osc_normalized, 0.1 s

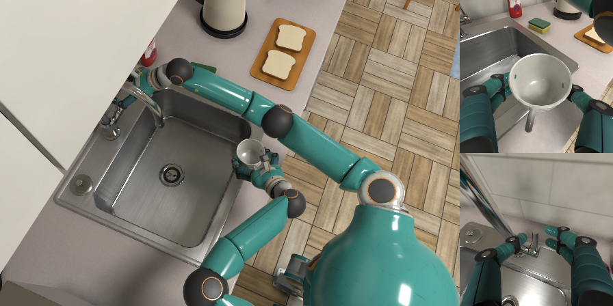R 863 -249 146, 77 29 -56, 35 -94 0, 28, tips 0 -23 145, 12 22 146, -12 22 146. L 431 -249 93, 62 -55 -56, -67 -74 -2, 74, tips 0 51 145, 12 -40 147, -12 -41 147. Camera 393 188 1102, 9 -39 -92, -92 -39 8

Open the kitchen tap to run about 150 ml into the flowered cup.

[0.008, 0.001, -0.003, 0.000, 0.000, 0.000, 0.67, 0.000, 0.007, 0.000, 0.000, -0.007, 0.000, 0.000, -0.007, 0.000, 0.132, 0.046, -0.003, 0.002, 0.000, 0.093, 0.06, 0.000, 0.000, 0.000, 0.000, 0.000, 0.000, 0.000, 0.000, 0.000]
